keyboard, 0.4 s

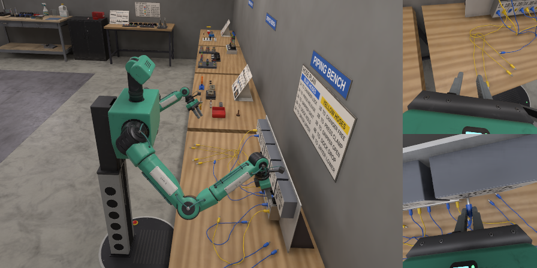R 360 951 1085, 37 93 -1, -2 0 -100, 13. L 21 965 1956, 55 79 -28, -45 0 -89, 33. Base. Camera 1184, 2 50 87, 100 -3 0

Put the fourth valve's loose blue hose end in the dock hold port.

R> d10 r1 s1 x13
